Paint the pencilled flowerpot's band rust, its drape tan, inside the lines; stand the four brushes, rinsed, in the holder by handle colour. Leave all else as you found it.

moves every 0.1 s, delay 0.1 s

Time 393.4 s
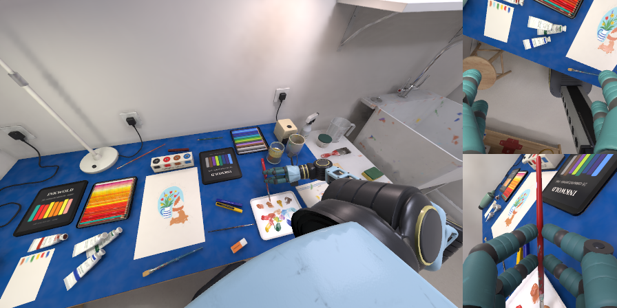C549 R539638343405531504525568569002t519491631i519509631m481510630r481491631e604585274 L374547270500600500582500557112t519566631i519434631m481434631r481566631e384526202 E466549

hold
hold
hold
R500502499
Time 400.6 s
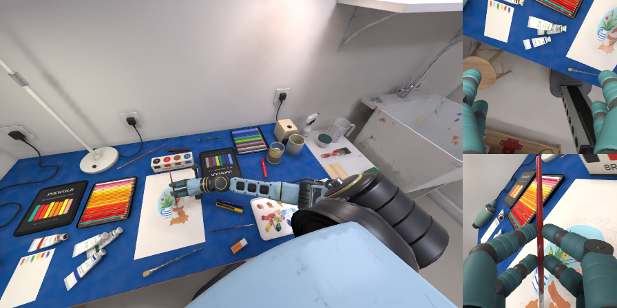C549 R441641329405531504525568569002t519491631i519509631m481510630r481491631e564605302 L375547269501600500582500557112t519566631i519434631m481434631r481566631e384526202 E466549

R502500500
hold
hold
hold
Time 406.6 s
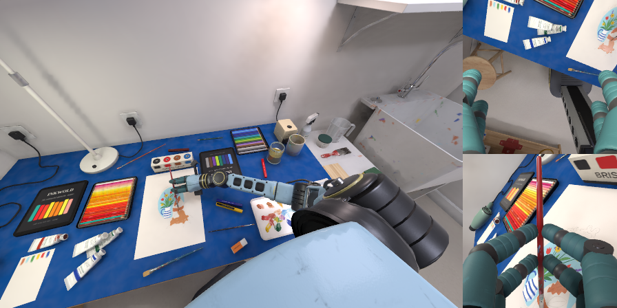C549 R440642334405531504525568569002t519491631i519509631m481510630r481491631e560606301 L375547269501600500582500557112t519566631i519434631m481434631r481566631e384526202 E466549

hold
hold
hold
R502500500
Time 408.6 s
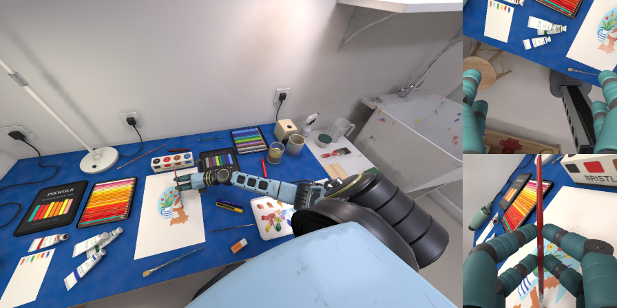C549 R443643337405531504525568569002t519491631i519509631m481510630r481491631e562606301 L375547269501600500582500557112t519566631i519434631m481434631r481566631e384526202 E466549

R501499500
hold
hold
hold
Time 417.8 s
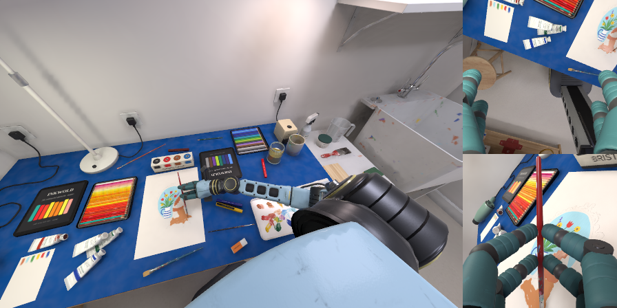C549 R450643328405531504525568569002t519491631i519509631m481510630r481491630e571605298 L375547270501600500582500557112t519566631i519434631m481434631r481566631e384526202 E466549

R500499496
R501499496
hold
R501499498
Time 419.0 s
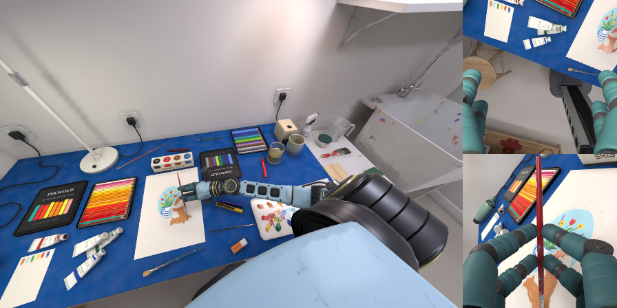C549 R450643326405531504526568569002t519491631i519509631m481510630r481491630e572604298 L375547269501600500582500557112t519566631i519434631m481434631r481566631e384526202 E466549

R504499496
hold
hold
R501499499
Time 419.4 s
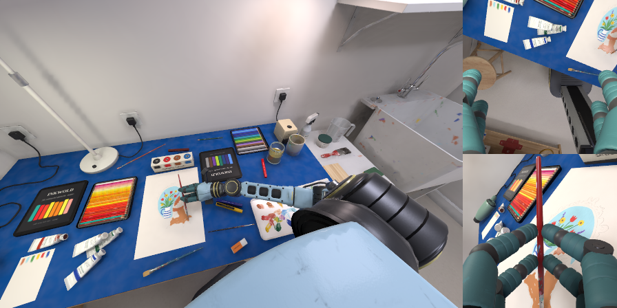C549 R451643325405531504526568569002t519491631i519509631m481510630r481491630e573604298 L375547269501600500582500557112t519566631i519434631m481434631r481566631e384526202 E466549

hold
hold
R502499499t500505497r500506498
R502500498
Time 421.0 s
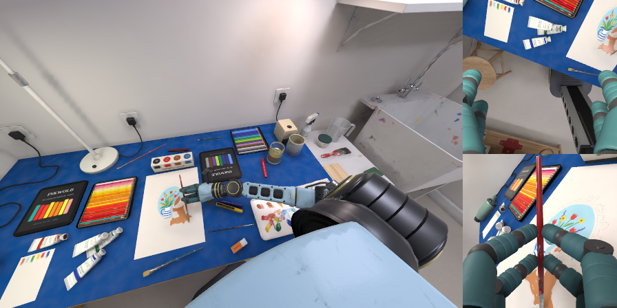C549 R452642324405531504525568569002t519491631i519509631m481510630r481491631e574603298 L375547270500600500582500557112t519566631i519434631m481434631r481566631e384526202 E466549

R499500500
R498500502
R497500502
R497500502
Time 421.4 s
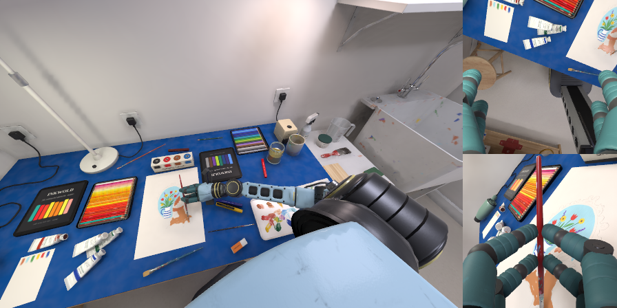C549 R452643325405531504525568569002t519491631i519509631m481510630r481491631e573604298 L375547270500600500582500557112t519566631i519434631m481434631r481566631e384526202 E466549

R496500501
R496500500
hold
hold
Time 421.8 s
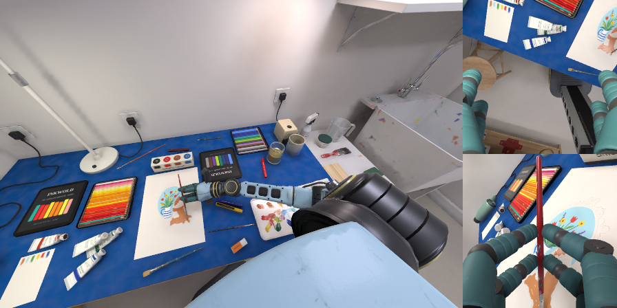C549 R450643325405531504525568569002t519491631i519509631m481510630r481491631e572604298 L375547270500600500582500557112t519566631i519434631m481434631r481566631e384526202 E466549

Rt500504499
hold
hold
hold
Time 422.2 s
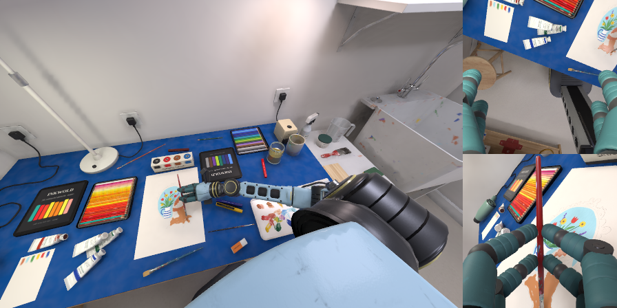C549 R450643325405531504525568569002t519491631i519509631m481510630r481491631e572604298 L375547270500600500582500557112t519566631i519434631m481434631r481566631e384526202 E466549

R500499500
R499499500
R498499501
R497499501
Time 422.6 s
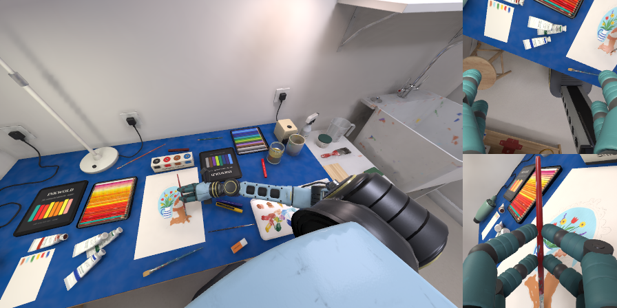C549 R450643325405531504525568569002t519491631i519509631m481510630r481491631e572604298 L375547270500600500582500557112t519566631i519434631m481434631r481566631e384526202 E466549

R497499500
R497499499
hold
hold
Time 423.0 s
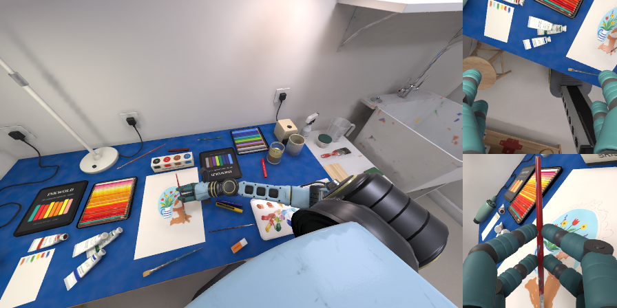C549 R449643325405531504525568569002t519491631i519509631m481510630r481491631e571604299 L375547270500600500582500557112t519566631i519434631m481434631r481566631e384526202 E466549

hold
hold
R500499499
R499499497
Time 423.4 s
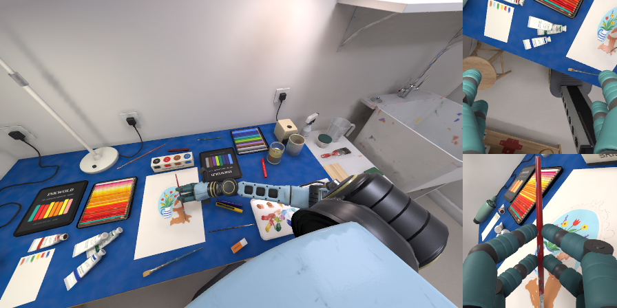C549 R448643325405531504525568569002t519491631i519509631m481510630r481491631e571604299 L375547270500600500582500557112t519566631i519434631m481434631r481566631e384526202 E466549

R498499496
R498500495
R499500496
R499500496
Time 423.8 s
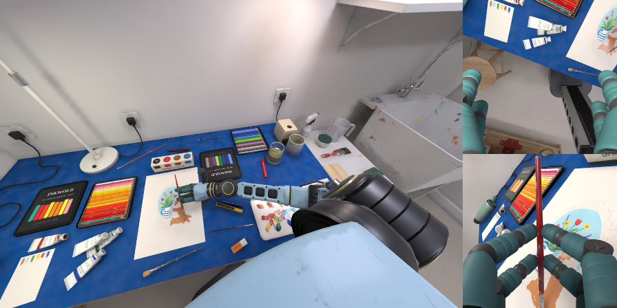C549 R448643324405531504525568569002t519491631i519509631m481510630r481491631e570604299 L375547269501600500582500557112t519566631i519434631m481434631r481566631e384526202 E466549

hold
hold
hold
R501499497
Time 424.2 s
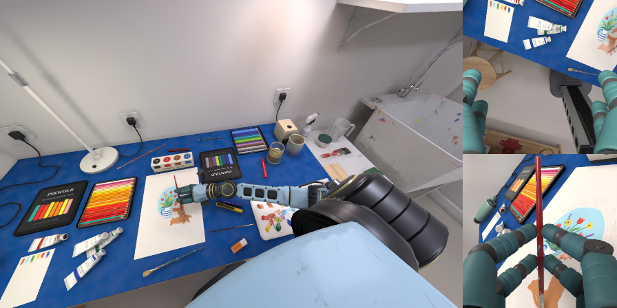C549 R447643323405531504525568569002t519491631i519509631m481510630r481491631e570604299 L375547270501600500582500557112t519566631i519434631m481434631r481566631e384526202 E466549

R501499496
R501499495
R500499495
R500498495
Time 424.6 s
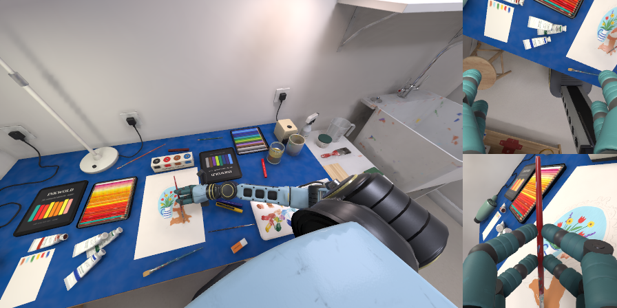C549 R447643322405531504525568569002t519491631i519509631m481510630r481491631e570604299 L375547269501600500582500557112t519566631i519434631m481434631r481566631e384526202 E466549

R500498495
hold
hold
hold
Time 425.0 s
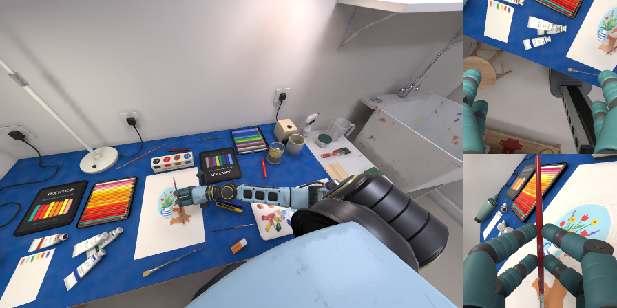C549 R447642321405531504525568569002t519491631i519509631m481510630r481491631e571604299 L375547269501600500582500557112t519566631i519434631m481434631r481566631e384526202 E466549

hold
hold
R500500498
R500500497
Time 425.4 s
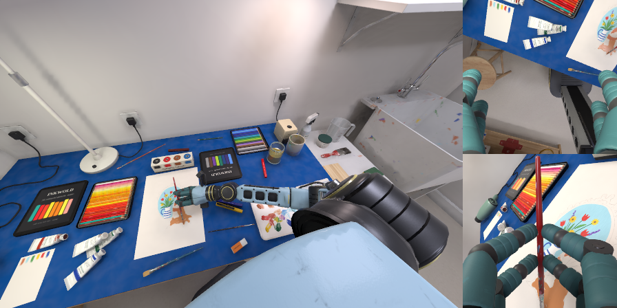C549 R447642321405531504525568569002t519491631i519509631m481510630r481491631e570604298 L375547270501600500582500557112t519566631i519434631m481434631r481566631e384526202 E466549

hold
hold
hold
R500500500
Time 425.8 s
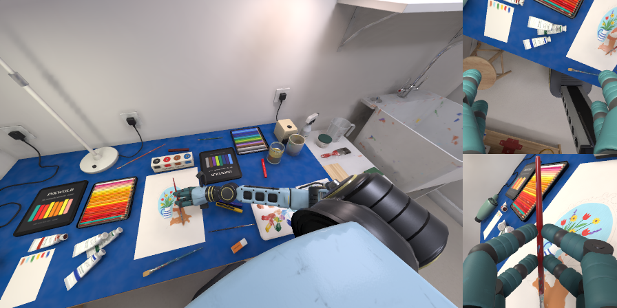C549 R447642320405531504525568569002t519491631i519509631m481510630r481491631e570605298 L375547270501600500582500557112t519566631i519434631m481434631r481566631e384526202 E466549

R499500501
R499500503
R499499503
R499499503
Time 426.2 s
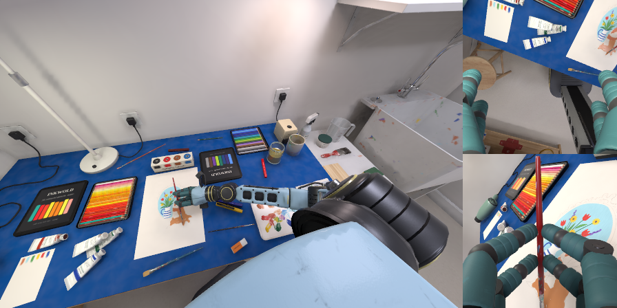C549 R446643321405531504525568569002t519491631i519509631m481510630r481491631e570605299 L375547270501600500582500557112t519566631i519434631m481434631r481566631e384526202 E466549

R499499502
hold
hold
hold
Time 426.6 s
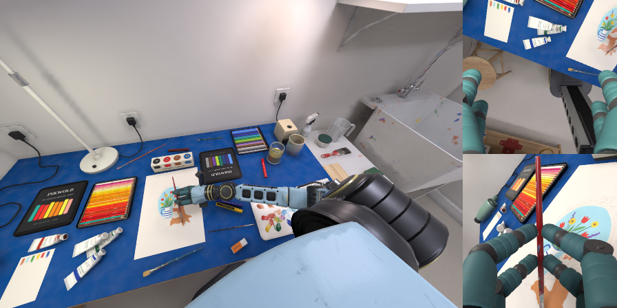C549 R446643322405531504525568569002t519491631i519509631m481510630r481491631e569605299 L375547270501600500582500557112t519566631i519434631m481434631r481566631e384526202 E466549

R500499501
R498499503
R498499503
R497499503
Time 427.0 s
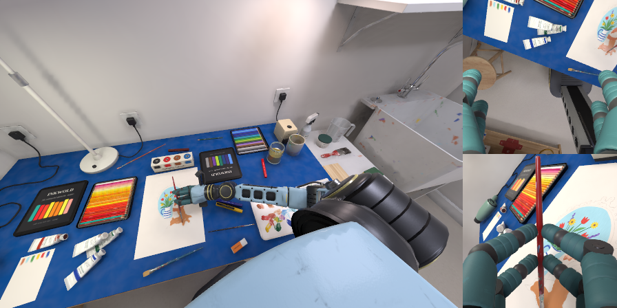C549 R445643323405531504525568569002t519491631i519509631m481510630r481491631e568605299 L375547270500600500582500557112t519566631i519434631m481434631r481566631e384526202 E466549

R497500501
R497500501
hold
hold
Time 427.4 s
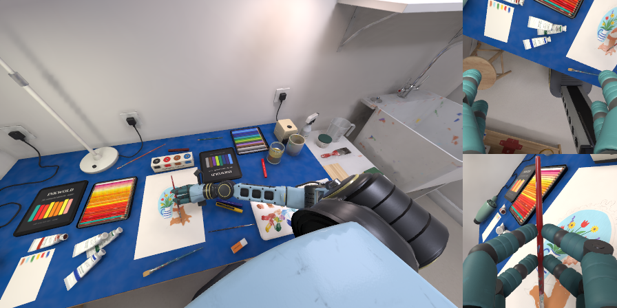C549 R444643323405531504525568569002t519491631i519509631m481510630r481491631e567605299 L375547269500600500582500557112t519566631i519434631m481434631r481566631e384526202 E466549

hold
R499499499
R498499499
R497499498
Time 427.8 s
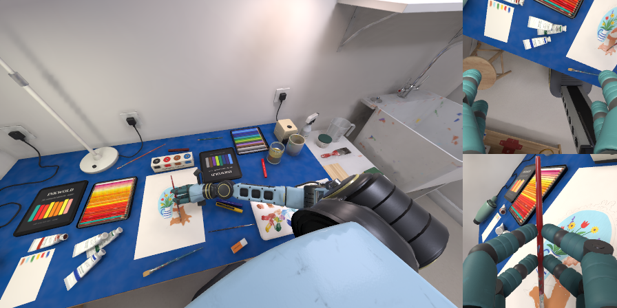C549 R444643323405531504525568569002t519491631i519509631m481510630r481491631e567605299 L375547269500600500582500557112t519566631i519434631m481434631r481566631e384526202 E466549

R498499498
R499499498
hold
hold
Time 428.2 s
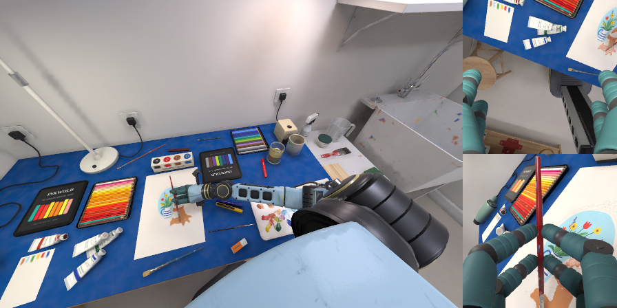C549 R443643323405531504525568569002t519491631i519509631m481510630r481491631e566606299 L375547269501600500582500557112t519566631i519434631m481434631r481566631e384526202 E466549

hold
R500498499
R500497498
R500496498
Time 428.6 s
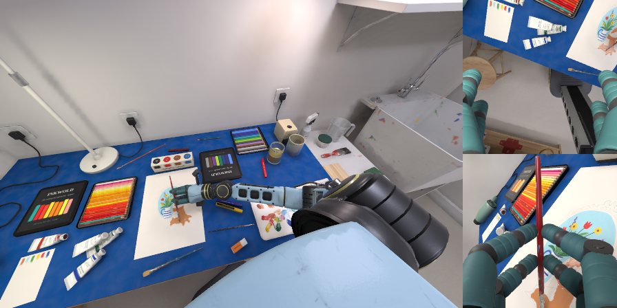C549 R443642323405531504525568569002t519491631i519509631m481510630r481491631e566606299 L375547270501600500582500557112t519566631i519434631m481434631r481566631e384526202 E466549

R501496499
R503496500
R507495501
R512494501
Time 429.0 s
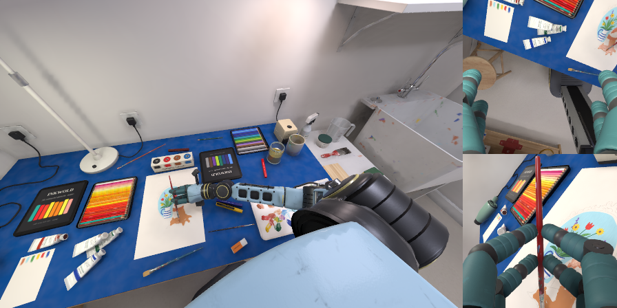C549 R443641323405531504526568569002t519491631i519509631m481510630r481491631e567605299 L375547269501600500582500557112t519566631i519434631m481434631r481566631e384526202 E466549

R517492501
R522491501e520488506
R526490502
R529491503
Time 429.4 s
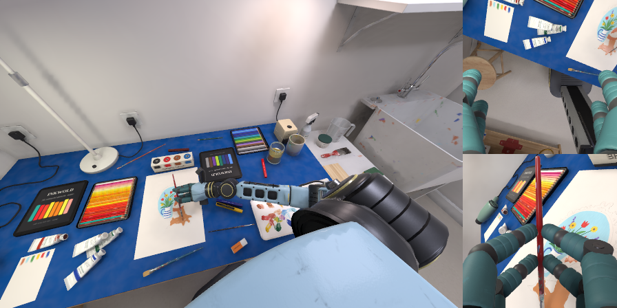C549 R449639323405531504526568569002t519491631i519509631m481510630r481491631e574602300 L375547269501600500582500557112t519566631i519434631m481434631r481566631e384526202 E466549

R530492503
R530493504
R531494504
R531494506
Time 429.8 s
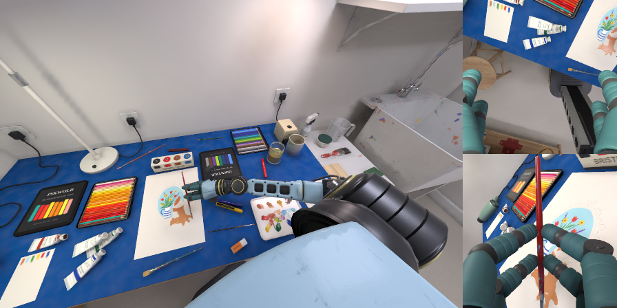C549 R459637325405532504526568569002t519491631i519509631m481510630r481491631e582597300 L375547270501600500582500557112t519566631i519434631m481434631r481566631e384526202 E466549

R530494507
R530496508
R530497509
R531498509
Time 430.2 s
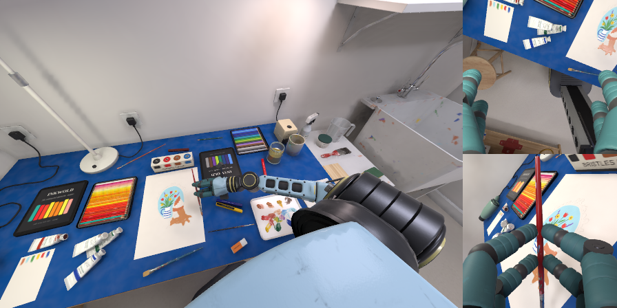C549 R469635327405531504526568569002t519491631i519509631m481510630r481491631e589595294 L375547270501600500582500557112t519566631i519434631m481434631r481566631e384526202 E466549

R532497509
R533497508
R533496508
R532496508
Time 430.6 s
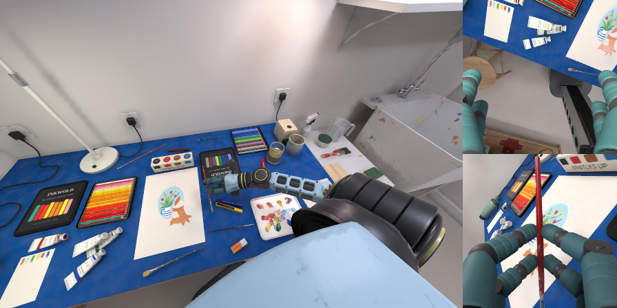C549 R480634330405531504525568569002t519491631i519509631m481510630r481491631e595592289 L375547270501600500582500557112t519566631i519434631m481434631r481566631e384526202 E466549

R532497508
R531497508
R531498507
R531498507e510491489
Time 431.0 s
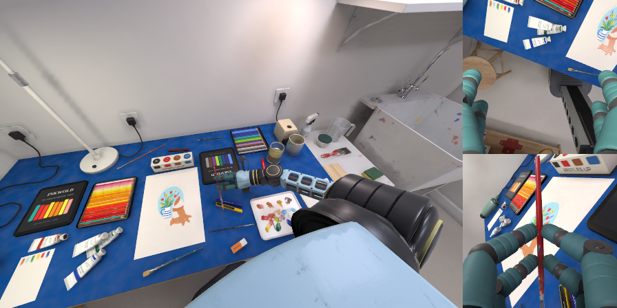C549 R490633333405531504525568569002t519491631i519509631m481510630r481491631e599590284 L375547270501600500582500557112t519566631i519434631m481434631r481566631e384526202 E466549

R532499507
R532500507
R532501506
R532502505
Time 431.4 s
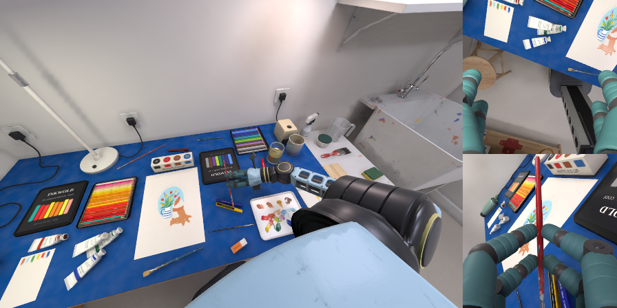C549 R501633336405531504525568569002t519491631i519509631m481510630r481491631e602587280 L375547270500600500582500557112t519566631i519434631m481434631r481566631e384526202 E466549

R532503504
R533504504
R532505504
R532504505
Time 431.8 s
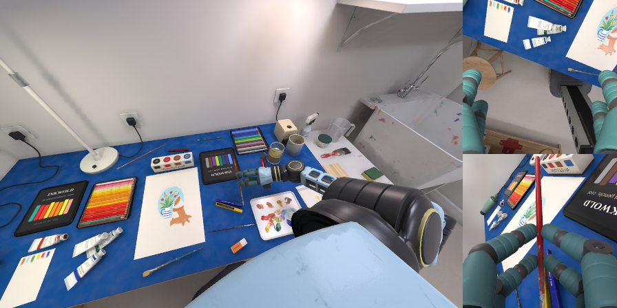C549 R511634338405531504525568569002t519491631i519509631m481510630r481491631e603586276 L375547270501600500582500557112t519566631i519434631m481434631r481566631e384526202 E466549

R531504505e504496495
R531503505
R531503504
R531502504
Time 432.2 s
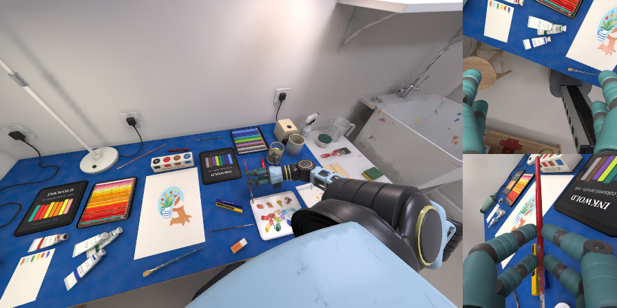C549 R522635340405531504525568569002t519491631i519509631m481510630r481491631e605584274 L374547270500600500582500557112t519566631i519434631m481434631r481566631e384526202 E466549

R531502503
R529502504
R526503504
R522506504e496506498
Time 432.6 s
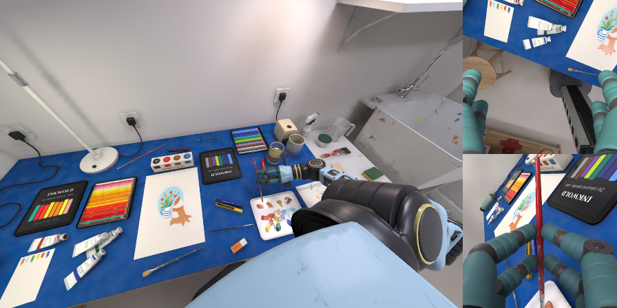C549 R532635341405531504525568569002t519491631i519509631m481510630r481491631e605584273 L374547270500600500582500557112t519566631i519434631m481434631r481566631e384526202 E466549

R517507503
R512507502
R507505501t500506498i500493497m500496499
R504503500
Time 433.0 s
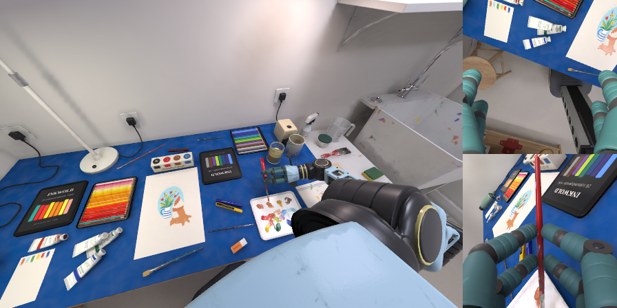C549 R538638342405531504525568569002t519491631i519509631m481510630r481491631e604586273 L374547270500600500582500557112t519566631i519434631m481434631r481566631e384526202 E466549

hold
hold
Rt500505498i500492497m500494498
hold
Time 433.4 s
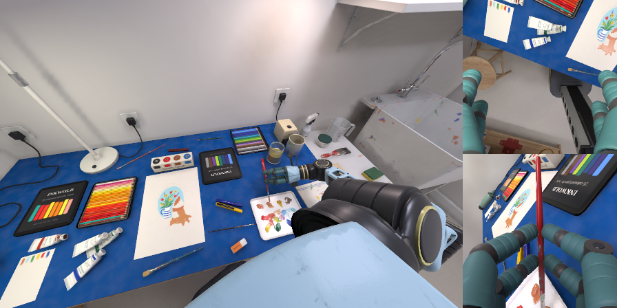C549 R538638343405531504525568569002t519491631i519509631m481511631r481492630e604586273 L374547270500600500582500557112t519566631i519434631m481434631r481566631e384526202 E466549

hold
hold
hold
R499500498
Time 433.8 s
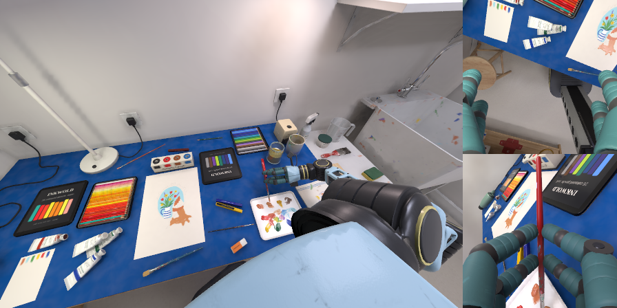C549 R538638343405531504525568569002t519491631i519509631m481510631r481491631e604586273 L374547270500600500582500557112t519566631i519434631m481434631r481566631e384526202 E466549

hold
hold
hold
hold
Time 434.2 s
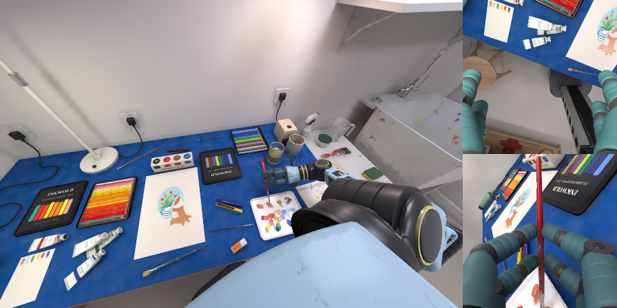C549 R538639342405531504525568569002t519491631i519509631m481510631r481491631e603586273 L374547270500600500582500557112t519566631i519434631m481434631r481566631e384526202 E466549

R501501499
R501503499
R501504499
R501504499
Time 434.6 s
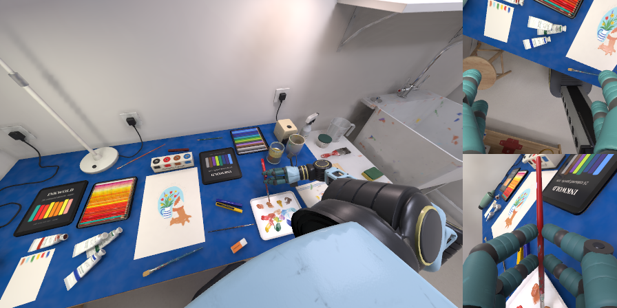C549 R538639342405531504525568569002t519491631i519509631m481510631r481491631e603586273 L374547270500600500582500557112t519566631i519434631m481434631r481566631e384526202 E466549

hold
R500501499
R498500499
R497499500
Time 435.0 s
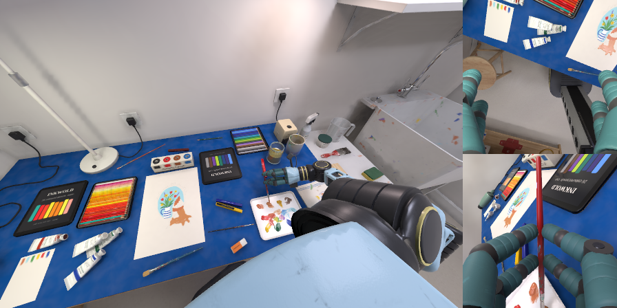C549 R538640342405531504525568569002t519491631i519509631m481510631r481491631e603587273 L374547270500600500582500557112t519566631i519434631m481434631r481566631e384526202 E466549

R497500500
R498500500
R500500499
hold
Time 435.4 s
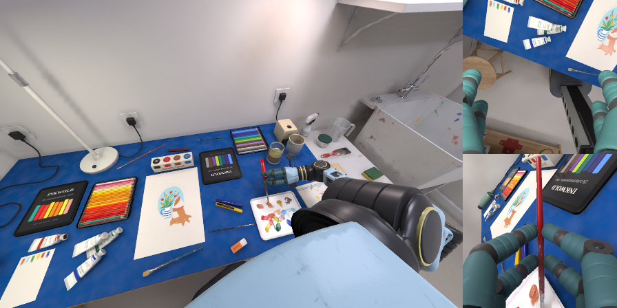C549 R537640342405531504525568569002t519491631i519509631m481510631r481491631e603587273 L374547270500600500582500557112t519566631i519434631m481434631r481566631e384526202 E466549

R503499499
R504499499
R503499499
R500499499
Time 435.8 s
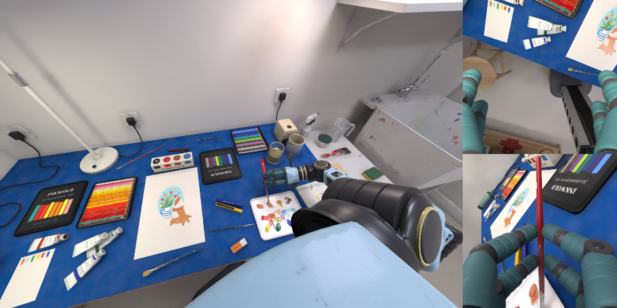C549 R538640342405531504525568569002t519491631i519509631m481510631r481491631e603587273 L374547270500600500582500557112t519566631i519434631m481434631r481566631e384526202 E466549

R498499499
R497499499
hold
hold
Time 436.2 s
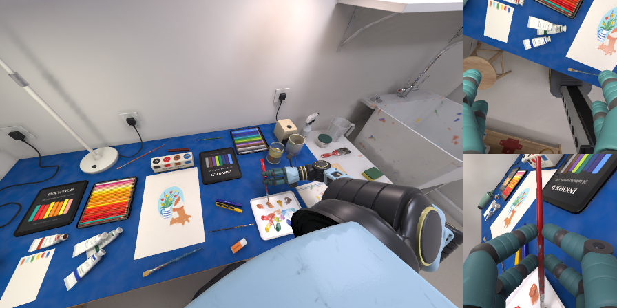C549 R538640342405531504525568569002t519491631i519509631m481510631r481491631e603587273 L374547270500600500582500557112t519566631i519434631m481434631r481566631e384526202 E466549

hold
R499496499
R497493498
R494490497
